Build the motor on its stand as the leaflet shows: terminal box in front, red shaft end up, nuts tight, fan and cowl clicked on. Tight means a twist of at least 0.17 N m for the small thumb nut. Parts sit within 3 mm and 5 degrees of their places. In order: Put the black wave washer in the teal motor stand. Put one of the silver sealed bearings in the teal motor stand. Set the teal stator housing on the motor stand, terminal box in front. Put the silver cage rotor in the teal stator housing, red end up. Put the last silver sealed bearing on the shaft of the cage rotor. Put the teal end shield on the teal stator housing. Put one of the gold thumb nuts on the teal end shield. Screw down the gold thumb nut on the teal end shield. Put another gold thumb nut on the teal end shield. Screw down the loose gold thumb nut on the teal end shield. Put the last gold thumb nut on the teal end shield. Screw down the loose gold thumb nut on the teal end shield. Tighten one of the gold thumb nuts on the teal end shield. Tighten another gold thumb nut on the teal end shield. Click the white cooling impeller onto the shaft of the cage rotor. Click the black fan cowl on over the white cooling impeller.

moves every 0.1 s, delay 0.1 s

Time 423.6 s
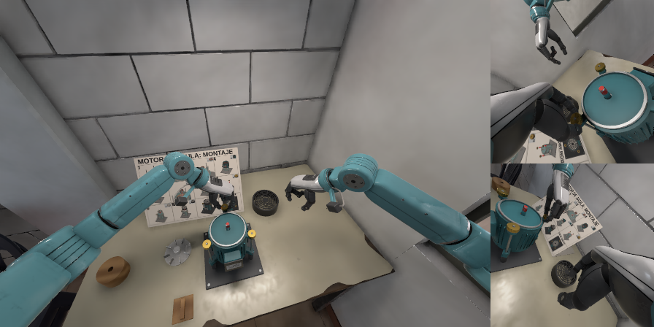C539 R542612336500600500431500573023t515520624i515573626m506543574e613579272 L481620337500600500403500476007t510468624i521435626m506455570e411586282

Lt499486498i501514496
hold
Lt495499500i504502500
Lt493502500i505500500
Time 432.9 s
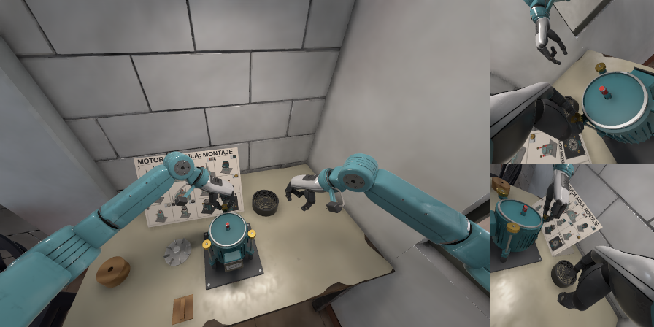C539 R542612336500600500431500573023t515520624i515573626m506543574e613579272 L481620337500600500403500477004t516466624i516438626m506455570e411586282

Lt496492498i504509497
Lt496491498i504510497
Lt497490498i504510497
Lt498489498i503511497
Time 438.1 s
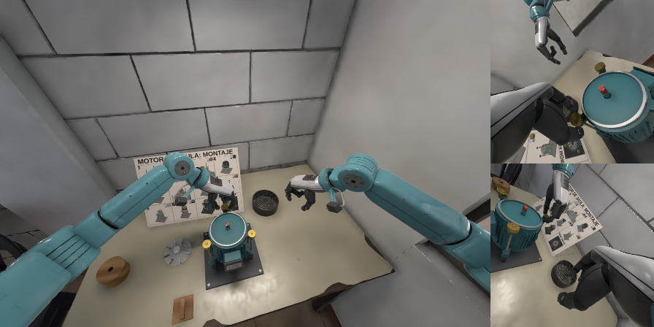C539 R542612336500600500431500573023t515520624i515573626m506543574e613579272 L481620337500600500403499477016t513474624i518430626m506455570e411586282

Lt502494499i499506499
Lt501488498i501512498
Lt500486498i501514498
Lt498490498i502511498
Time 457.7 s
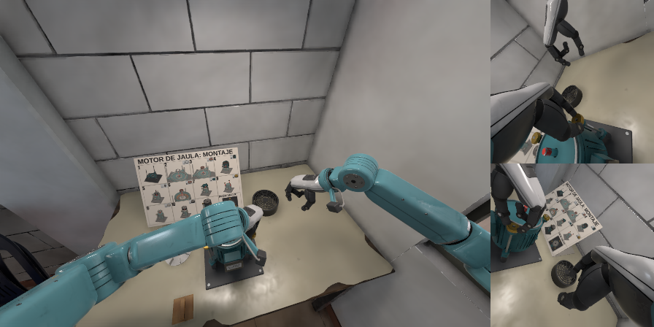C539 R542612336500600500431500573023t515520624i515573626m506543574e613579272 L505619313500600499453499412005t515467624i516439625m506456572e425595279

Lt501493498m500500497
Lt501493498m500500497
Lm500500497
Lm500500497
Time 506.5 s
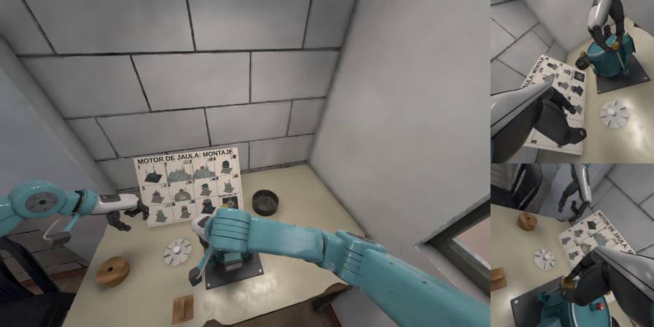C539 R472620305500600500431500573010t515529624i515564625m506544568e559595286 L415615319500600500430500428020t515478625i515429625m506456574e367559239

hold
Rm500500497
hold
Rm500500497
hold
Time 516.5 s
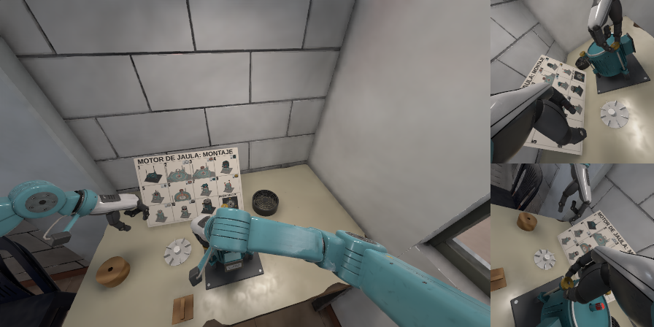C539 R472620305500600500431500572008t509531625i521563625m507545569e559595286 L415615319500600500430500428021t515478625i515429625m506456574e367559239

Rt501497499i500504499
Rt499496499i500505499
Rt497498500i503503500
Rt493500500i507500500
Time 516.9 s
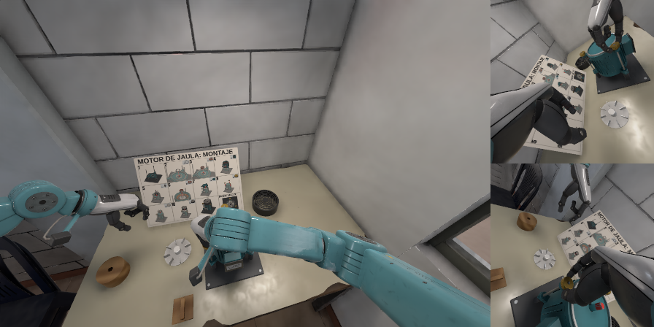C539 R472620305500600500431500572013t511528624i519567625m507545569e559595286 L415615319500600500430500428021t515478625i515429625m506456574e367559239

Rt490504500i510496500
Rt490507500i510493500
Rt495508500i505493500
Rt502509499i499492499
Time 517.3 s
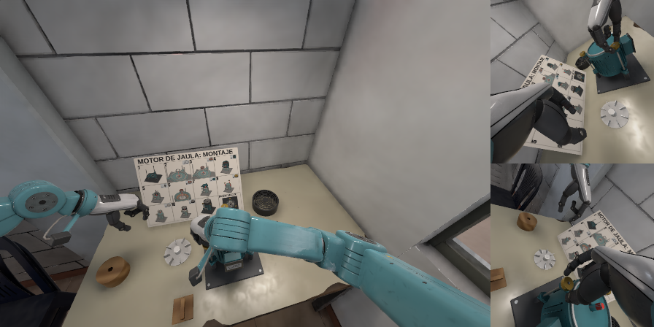C539 R472620305500600500431500573010t500530625i529565625m507545569e559595286 L415615319500600500430500428021t515478625i515429625m506456574e367559239

Rt507511499i494490498
Rt508511499i494490498
Rt508506500i495493498
hold
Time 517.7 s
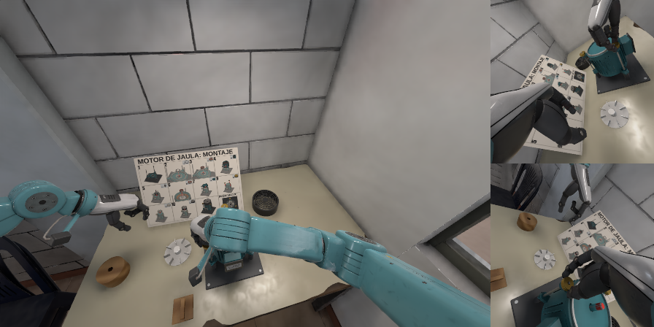C539 R472620305500600500431500572001t502536625i528559625m507545569e559595287 L415615319500600500430500428021t515478625i515429625m506456574e367559239

hold
Ri497493498
Rt508507499
Ri497493497
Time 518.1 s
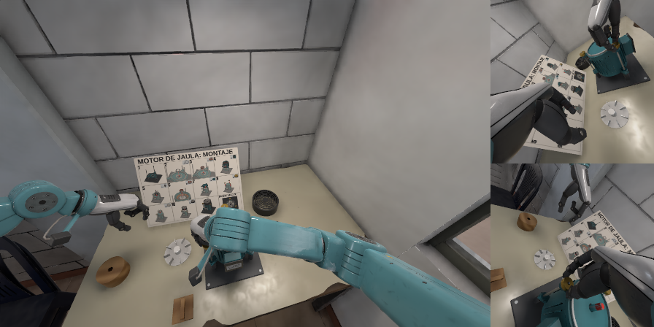C539 R472620305500600500431500572003t503534625i527560626m507545569e559595287 L415616319500600500430500428021t515478625i515429625m506456574e367559239

Ri496493497
Rt507507498
hold
Rt503508498i499494498
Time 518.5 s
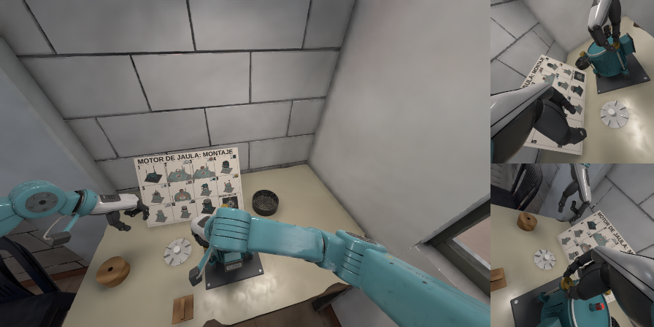C539 R472620305500600500431500572005t505533625i525561626m507545569e559595287 L415616319500600500430500428021t515478625i515429625m506456574e367559239

Rt498502499i502499499
Rt493496500i504506501
Rt495494500i502507501
Rt502493500i497507500
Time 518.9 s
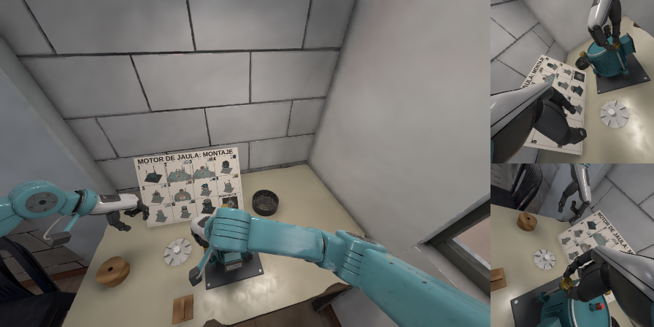C539 R472620305500600500431500573004t504534624i527561625m507545569e559595287 L415615319500600500430500428021t515478625i515429625m506456574e367559239

Rt509494500i492505500
Rt511495500i489504500
Rt499500500i501500500
Rt501499500i499500500m500499503
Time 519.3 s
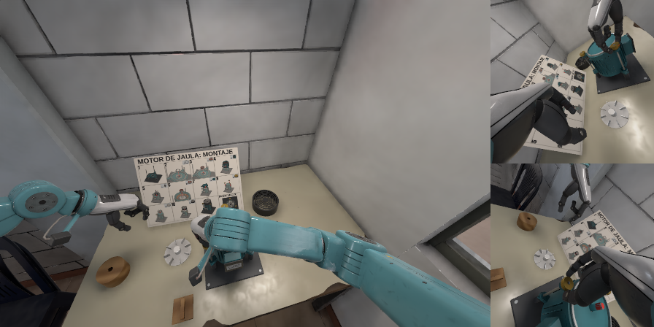C539 R472620305500600500431500573015t510527625i520569626m507545569e559595286 L415615319500600500430500428021t515478625i515429625m506456574e367559239

Rt505498500i497500500m500499505
Ri494501500
Rt504507500i496498500
Rt501506500i498495500
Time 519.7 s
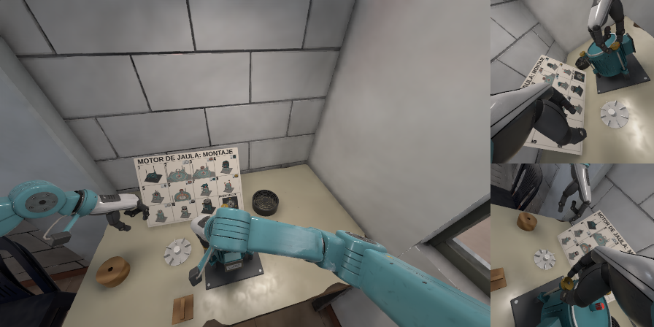C539 R472620305500600500431500573016t514525625i517569626m507544573e559595286 L415615319500600500430500428021t515478625i515429625m506456574e367559239

Rt500506500i499495500
Rt500500499i500494500
Rt501503499i501497499
Rt501507498i501493498m500500499
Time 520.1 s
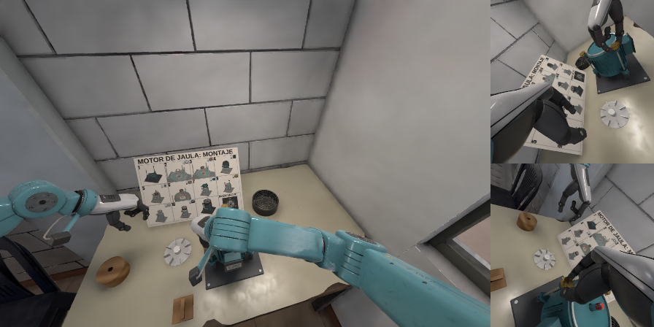C539 R472620305500600500431500573009t515530625i515564626m507544574e559595287 L415615319500600500430500428021t515478625i515429625m506456574e367559239

Rt501511497i501491497m500500497
Rt501510498i501492498
Rm500500497
Rm500500497
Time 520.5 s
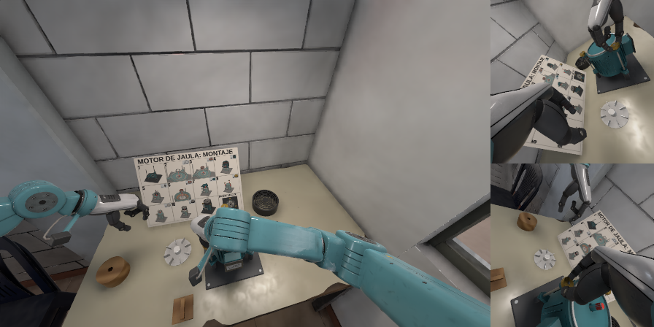C539 R472620305500600500431500572006t515532624i515562625m507544572e559595287 L415615319500600500430500428021t515478625i515429625m506456574e367559239

Rm500500497
Rm500500497
hold
Rt501510497i501492497m500500497
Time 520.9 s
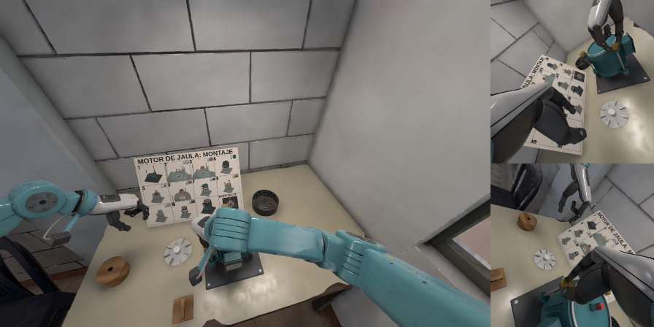C539 R472620305500600500431500572006t515532624i516562625m507544568e559595287 L415615319500600500430500428021t515478625i515429625m506456574e367559239

hold
Ri501492498m500500497
hold
Rm500501498
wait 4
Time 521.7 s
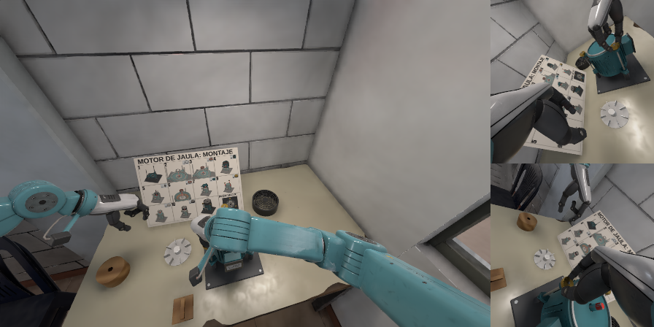C539 R472620305500600500431500572005t514533624i515561625m507545563e559595287 L415615319500600500430500428021t515478625i515429625m506456574e367559239

hold
Rt501505498i501495498m500500501
Rt500496500i500504500m500500502
Rt499495500i501505500m500500503
Rt494498500i505503500
Rt490502500i510498500m500500502
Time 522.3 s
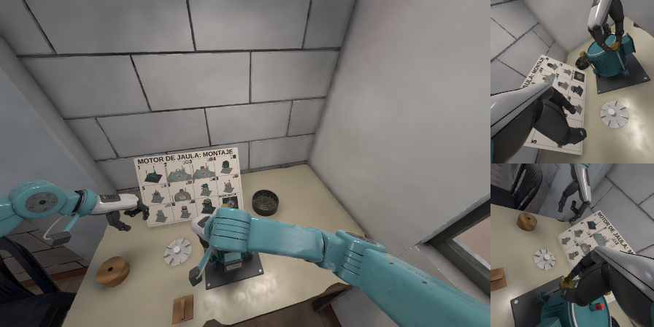C539 R472620305500600500431500572011t513529624i516565625m507545566e559595287 L415615319500600500430500428021t515478625i515429625m506456574e367559239

Rt488506500i512494500m500500502
Rt492507500i508493500
Rt498508500i501492499m500500502
Rt505510499i496491498
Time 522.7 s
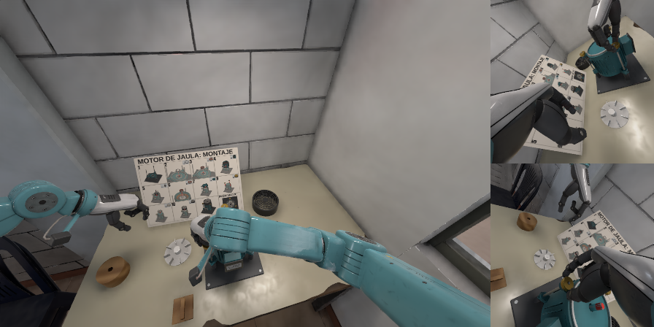C539 R472620305500600500431500573004t501534624i529560625m507545568e559595287 L415615319500600500430500428021t515478625i516429625m506456574e367559239

Rt509511499i494489497
Rt509507499i495492498
Rt510506499
Ri496491497m500500501
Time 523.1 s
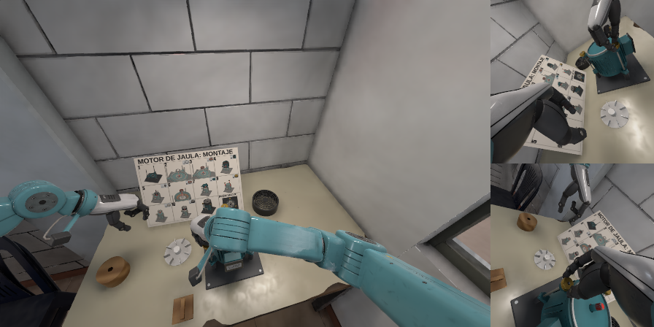C539 R472620305499600500431500572002t503536625i526559626m507545569e559595287 L415615319500600500430500428021t515478625i515429625m506456574e367559239

Rt510508498i496491496
Rt510509498i495490496
Ri495490496
Rt510511497
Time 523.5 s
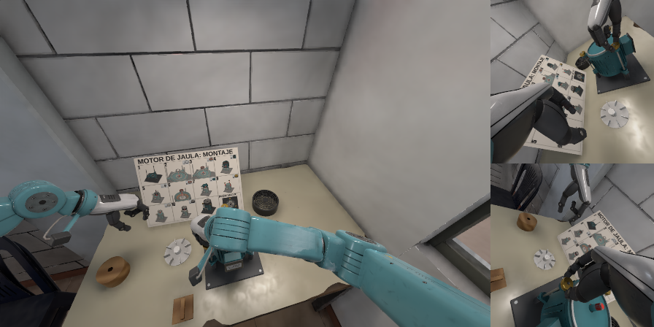C539 R472620305499600500431500572006t506533625i523562626m507545570e559595287 L415616319500600500430500428021t515478625i515429625m506456574e367559239

Ri496489496
hold
Rt501499500i499501500
Rt499496500i501504500
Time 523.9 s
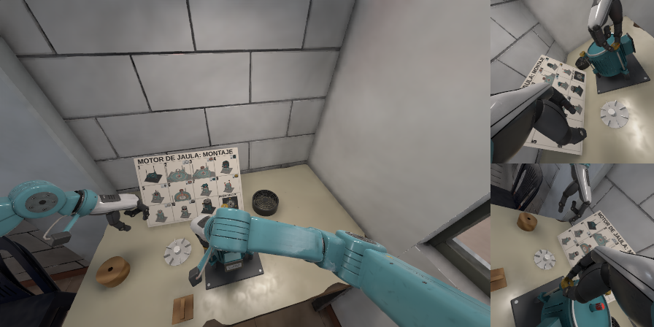C539 R472620305500600500431500572004t511534625i518561625m507545570e559595287 L415615319500600500430500428021t515478625i515429625m506456574e367559239

Rt498496500i502504500
Rt496498500i503502500
Rt493501500i506499500
Rt492505500i508496500
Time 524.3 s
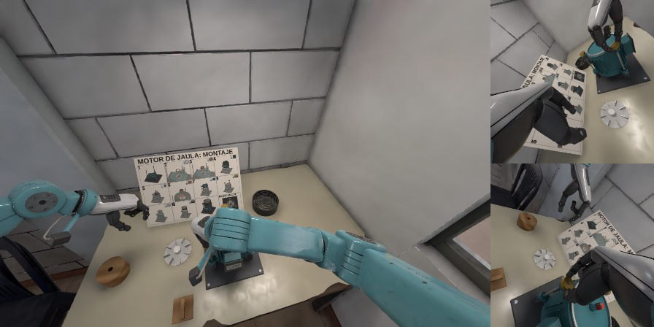C539 R472620305500600500431500573011t508529625i521565626m507545570e559595287 L415615319500600500430500428021t515478625i515429625m506456574e367559239

Rt493506499i508494499
Rt498507499i503494499
Rt504508499i498492498
Rt508511499i494489498
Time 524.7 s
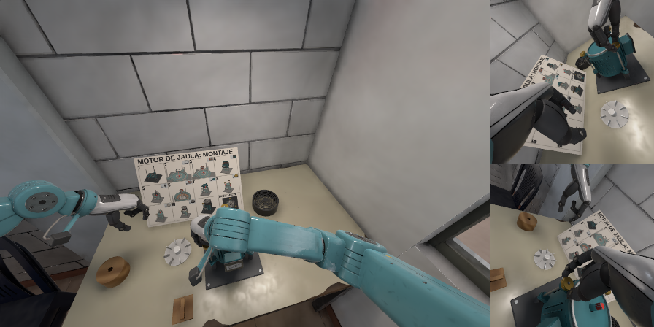C539 R472620305500600500431500573002t501535624i529559625m507545570e559595287 L415615319500600500430500428021t515478625i516428625m506456574e367559239

Rt509507500i494491498
Rt509507500i495492498
hold
hold
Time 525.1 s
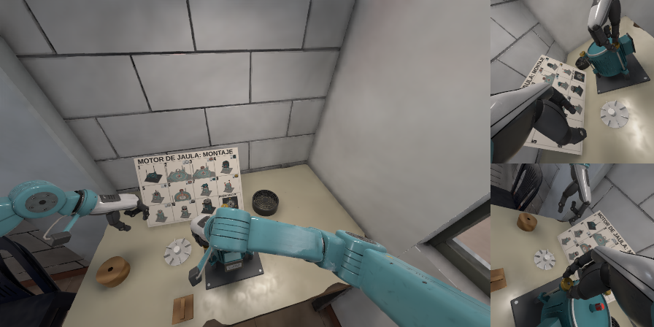C539 R472619305499600500431500572003t503535625i526559626m507545570e559595287 L415616319500600500430500428021t515478625i515429625m506456574e367559239

hold
Rt509509498
Ri496491496
hold
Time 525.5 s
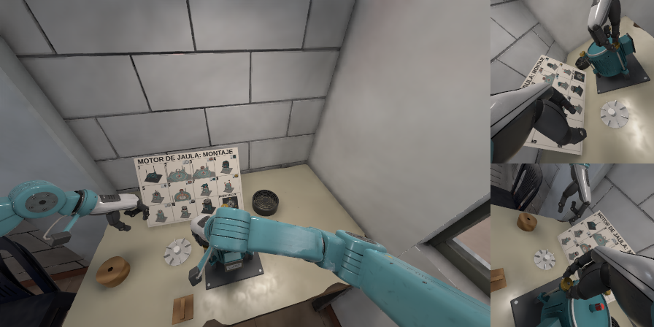C539 R472619305499600500431500572003t504534625i526560626m507545570e559595287 L415616319500600500430500428021t515478625i515429625m506456574e367559239

hold
Rt506512497i497488496
Rt504509498i499492497
Rt499503499i502497499
Rt497500499i503500499
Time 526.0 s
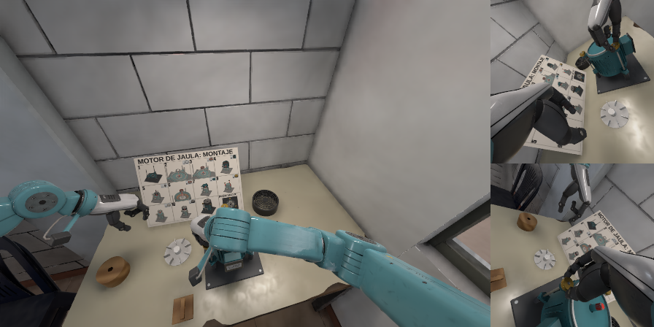C539 R472620305500600500431500572005t504534625i524561626m507545570e559595287 L415616319500600500430500428021t515478625i515429625m506456574e367559239

Rt499498500i500501500
Rt504497500i496503500
Rt509496500i492504500
Rt510496500i491503500
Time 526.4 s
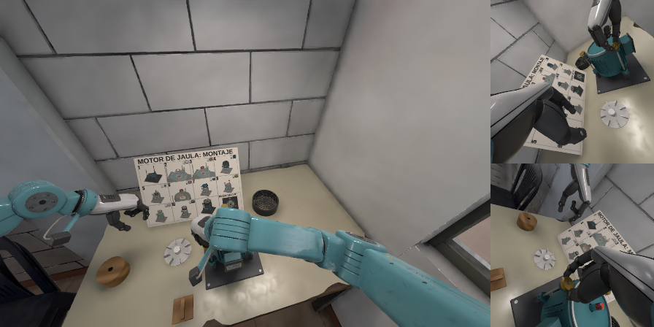C539 R472620305500600500431500573007t503532624i525563626m507545570e559595286 L415616319500600500430500428021t515478625i515429625m506456574e367559239

Rt499500500i501499500
Rt503500500i498500500m500499503
Rt505499500i497500500m499499504
Rt506500500i494500499m499499504
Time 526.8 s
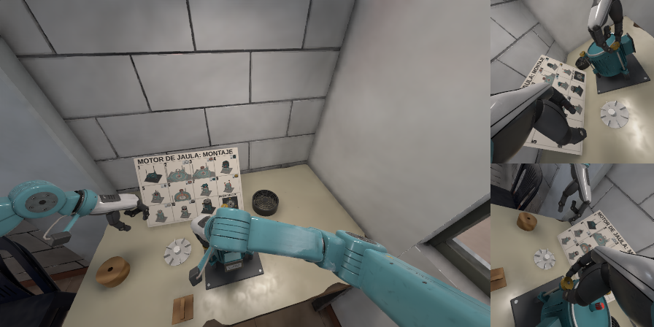C539 R472620305500600500431500573011t509529624i521566626m507545571e559595286 L415615319500600500430500428021t515478625i515429625m506456574e367559239

Rt505496500i497502500
Rt502497500i499502500
Ri500502500
Rt500502500i500498500
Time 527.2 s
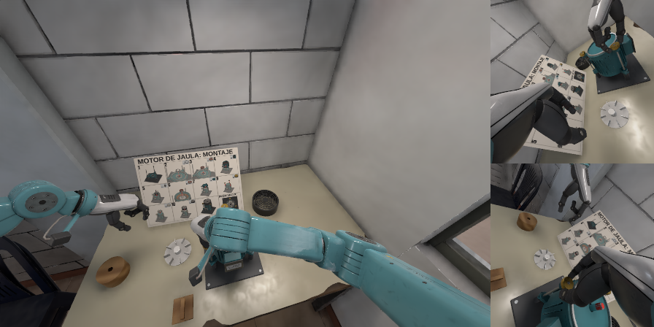C539 R472620305500600500431500573015t516526625i515567626m506544574e559595286 L415615319500600500430500428021t515478625i515429625m506456574e367559239

Rt499506500i500494500
hold
Rt500505500
Rt500503499i500495499m500500499
Rt501507498i501491497m500500497
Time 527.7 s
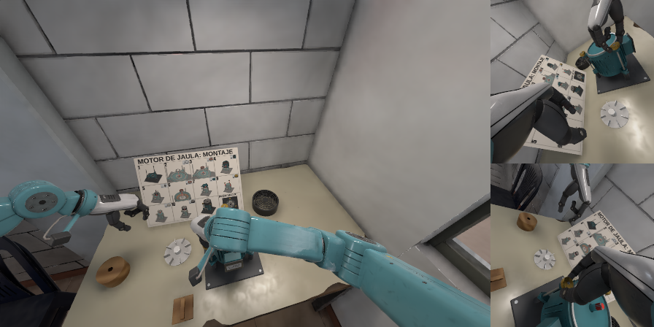C539 R472620305500600500431500573010t515529625i515565626m506544574e559595287 L415615319500600500430500428021t515478625i515429625m506456574e367559239

Rt501509497i502489496
Rm500500497
Rm500500497
Rt501509498i501491498m500500497
Rm500500497
hold
Ri501490497m500500497
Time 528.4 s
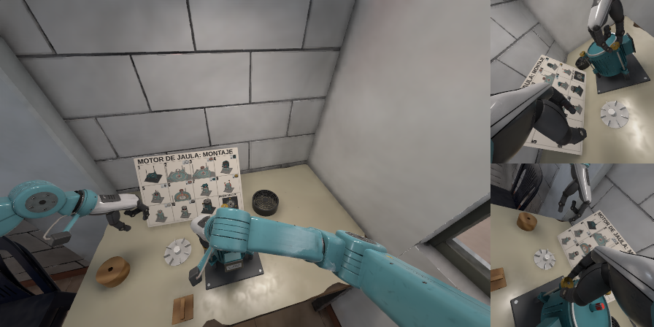C539 R472620305500600500431500573010t515529624i516564626m506544568e559595286 L415615319500600500430500428021t515478625i515429625m506456574e367559239

hold
Rm500500497
hold
Rt501511497i502488497m500500497
R500500500500501500500t501513496i502487496m500501498
R500500500500503500500
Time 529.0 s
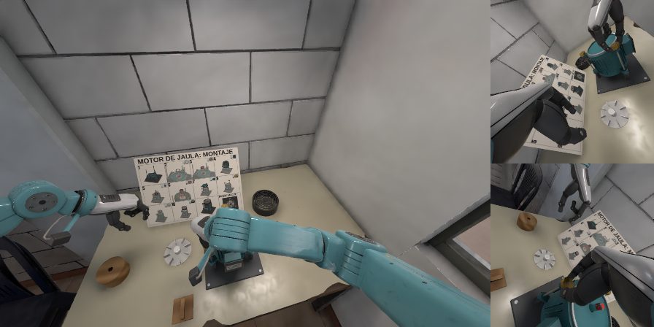C539 R472620305500600500431500573010t515529624i515564626m506544564e559595286 L415616319500600500430500428021t515478625i515429625m506456574e367559239

R500499500500506500500
R500499500500509500500i502487496
R500499500500511500500
R500500500500513500500
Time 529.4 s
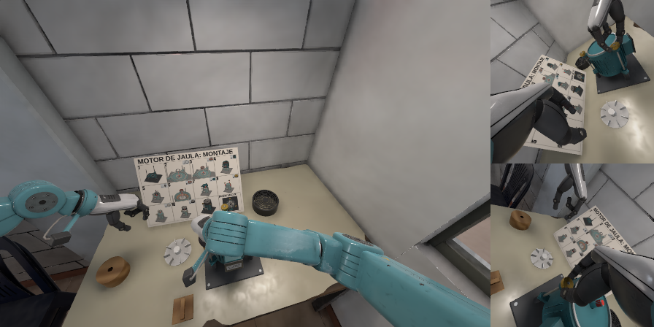C539 R472620305500600500439500579010t515529624i516563625m506545563e557596286 L415616319500600500430500428021t515478625i515429625m506456574e367559239

R500500500500514500500
R500499500500514500500
R500500500500514500500
R500500500500514500500e488500498
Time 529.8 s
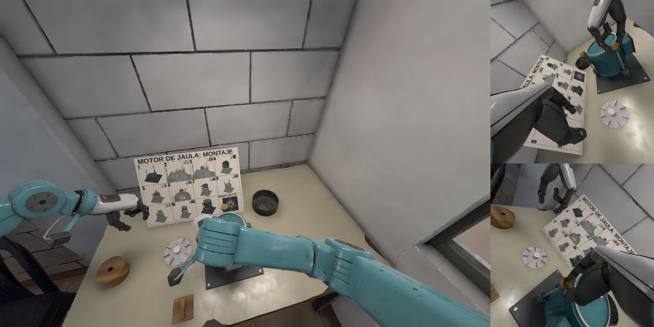C539 R472620306499600500456500590006t514532623i516560625m506545563e553598284 L415616319500600500430500428021t515478625i515429625m506456574e367559239

R500500500500515499500t503512497e489496503
R500500500500513499500e491493505
R500500500500508500500
Rt505509498i500493498
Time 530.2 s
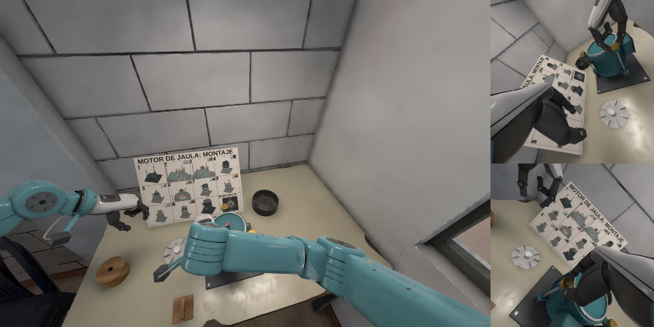C539 R472620306500600500474500597008t513530624i516561625m506545563e549596284 L415615319500600500430500428021t515478625i515429625m506456574e367559239

Rt506510498i501491498
Rt506512497i501489497
Rt506513496
Rt503507498i501494498
Rt500501500i500500499
Rt500499500i500501500
Rt501499500i500501500
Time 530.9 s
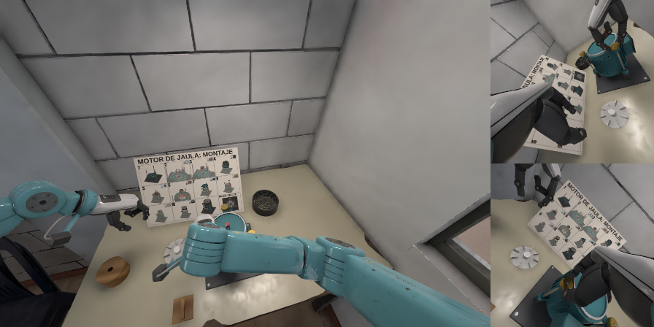C539 R472620306500600500475500597011t512529624i515563625m506545563e548596284 L415616319500600500430500428021t515478625i515429625m506456574e367560239

Rt501498500i500502500
Rt501497500i500503500
Rt502495500i500505500m500500503
Rt502497500m500499507
Rt502499500
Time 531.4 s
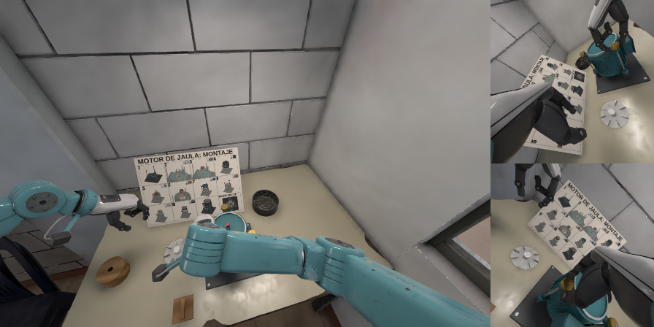C539 R472620306500600500475500597017t513525624i515568625m506545563e548596284 L415616319500600500430500428021t515478625i515429625m506456574e367559239

Rm500500504
R500500500500489500500m500500502
R500500500500473500500m500500502
R501500500500462500500m500500502e533489515
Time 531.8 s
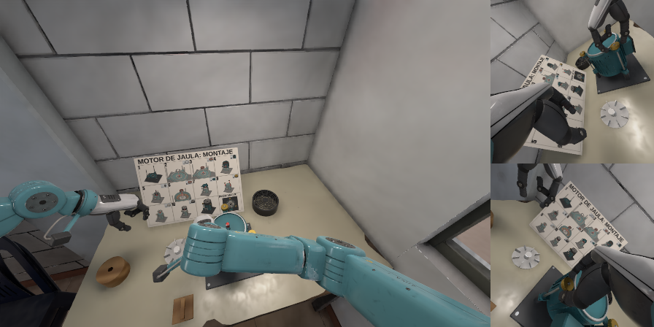C539 R472620306500600500469500595019t515523624i515570625m506544570e549596284 L415616319500600500430500428021t515478625i515429625m506456574e367559239

R501500500500459500500m500500502
R500499500500469501500m500500502
R500499500500485501500m500500502
hold
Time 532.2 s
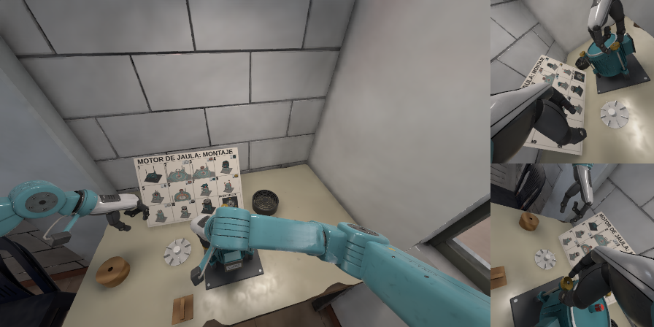C539 R472620305500600500426500568019t515523624i515570625m506544572e561592290 L415615319500600500430500428021t515478625i515429625m506456574e367559239

Rm500500502
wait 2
Rt501503500i500497500
Rt500509500i500491500
R500501500t500501500i500497500
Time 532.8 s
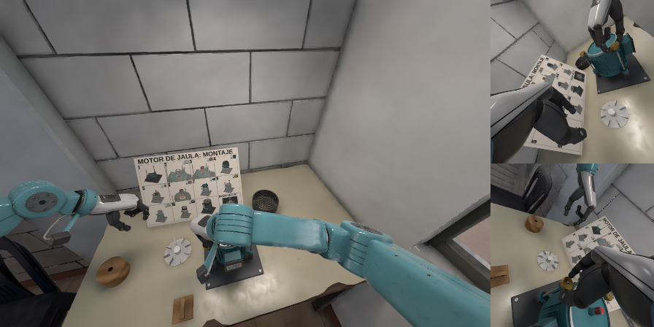C539 R472620305500600500424499565016t515525624i515569626m506544574e562591290 L415615319500600500430500428021t515478625i515429625m506456574e367559239

Rt500505499i500494499m500500498
Rt501509498i501492498m500500497
Ri501492498m500500497
Rt501509498i501492498m500500497
Ri501491498m500500497
Rm500500497
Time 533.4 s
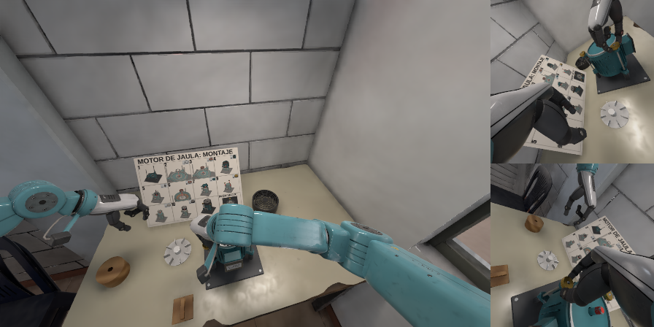C539 R472620305500600500424499565010t515529624i515564625m506544571e562591290 L415615319500600500430500428021t515478625i515429625m506456574e367559239

Rm500500497
hold
Rm500500497
hold
Rm500500497
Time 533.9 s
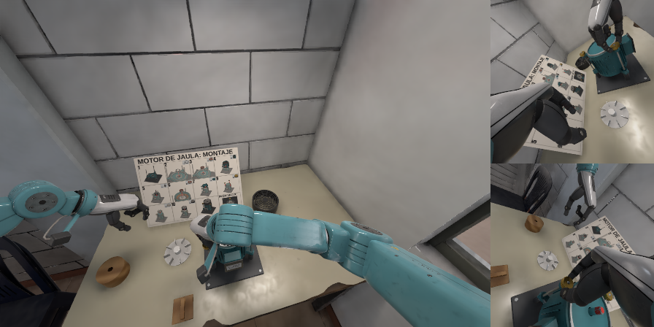C539 R472620305500600500424499565010t515529624i515564625m507544566e562591290 L415615319500600500430500428021t515478625i515429625m506456574e367559239

hold
Rm500501498
Rt501513497i502487496
R500500500500502500500t501515496i502485495
R500500500500504500500t502516496i503484495m500500499
R499500500500507500500
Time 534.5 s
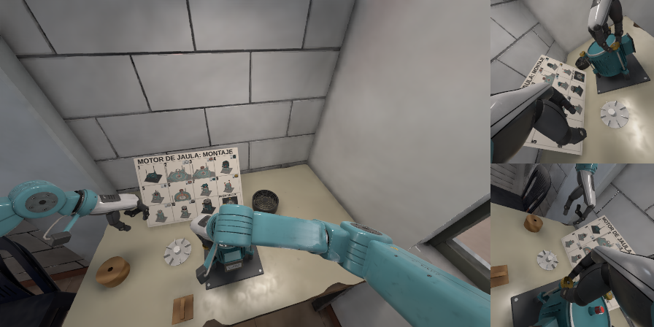C539 R472620305500600500425499566010t514530624i515563625m507545563e562591290 L415615319500600500430500428021t515478625i515429625m506456574e367559239

R499500500500510500500
R500500499500513500500
R500500499500514500500
R500500500500514500500
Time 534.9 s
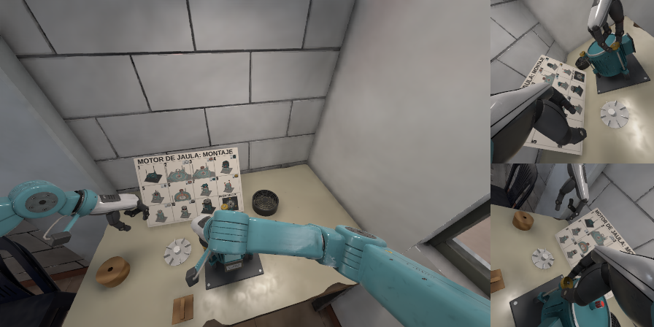C539 R472620305499600500437499577009t513530624i516563625m507545563e559593288 L415616319500600500430500428021t515478625i515429625m506456574e367559239

R500500500500514500500
R500500500500515500500t506517495
R500500500500515500500
R500500500500514500500e488501497
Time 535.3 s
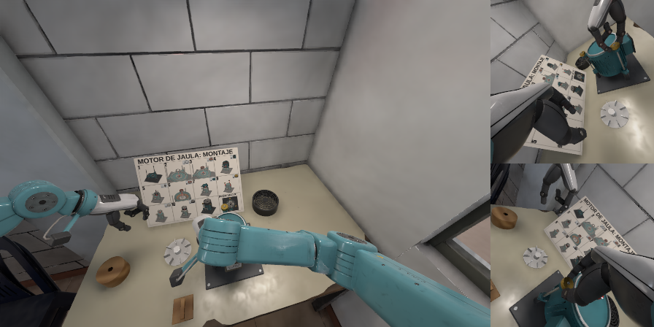C539 R472620306499600500454500589009t512530624i516563625m507545563e555595286 L415615319500600500430500428021t515478625i515429625m506456574e367559239

R500500500500514499500
R500500500500514499500t508516495e487498500
R500500500500511500500
hold
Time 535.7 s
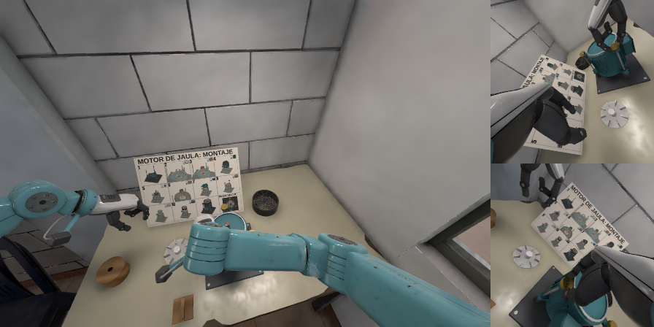C539 R472620306500600500473500596009t511530624i516563625m507545563e550595285 L415616319500600500430500428021t515478625i515429625m506456574e367559239

R498500499
R498500499500500500500t509516495i501486495
hold
R500500500
hold
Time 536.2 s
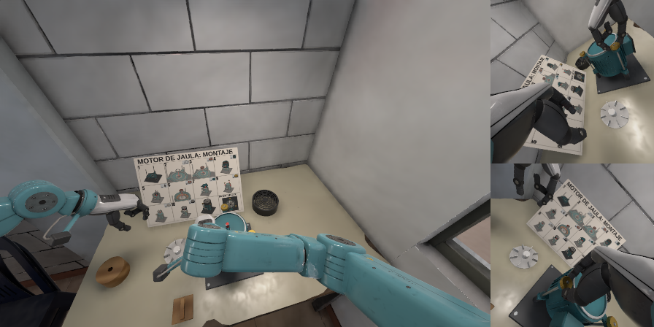C539 R473620306500600500475500597008t512530624i515562625m507545563e549595285 L415615319500600500430500428021t515478625i515429625m506456574e367559239

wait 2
Rt506513497i501490497
Rt502505499i500496499
Rt500499500i500501500
Rt500499500i500501500
Rt501498500i500501500
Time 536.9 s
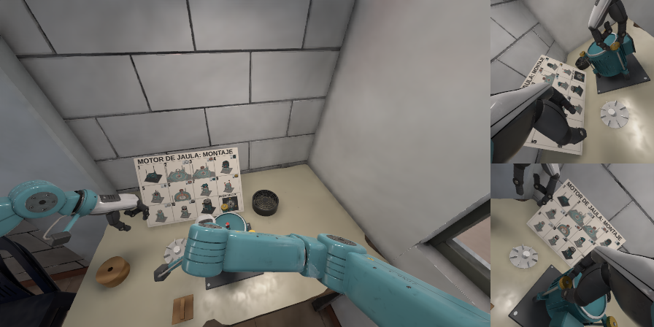C539 R473620306500600500475500597010t512529624i515564625m507545562e549596285 L415615319500600500430500428021t515478625i515429625m506456574e367559239

Rt501498500i500502500
Rt501496500i500504500m500500501
Rt502496500i500505500m500499505
Rm500499506
Rm500500506
